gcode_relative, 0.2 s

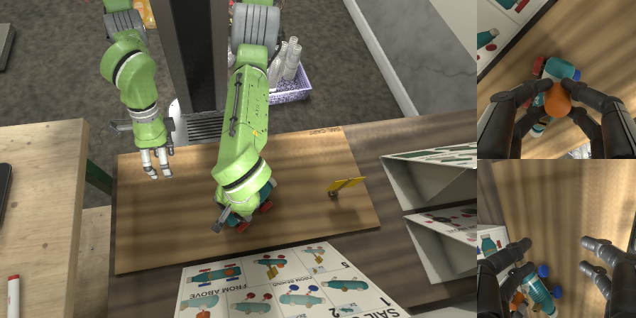R 528 -130 162, 34 0 -94, -94 4 -34, 60, tips 18 -38 147, 18 38 146, -18 38 146, -18 -38 147. L 663 40 131, -1 1 -100, -67 -74 -1, 8, tips 20 12 145, 18 -12 145, -18 -11 144, -18 12 145. Base. Camera 798 -10 740, -39 12 -91, 18 98 5

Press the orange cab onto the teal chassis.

T1 G91 G1 X0.0 Y0.3 Z0.0 A0.0 B0.0 C0.0 S60.1
T2 G91 G1 X0.0 Y-0.1 Z-2.2 A-0.1 B0.2 C0.2 S0.0
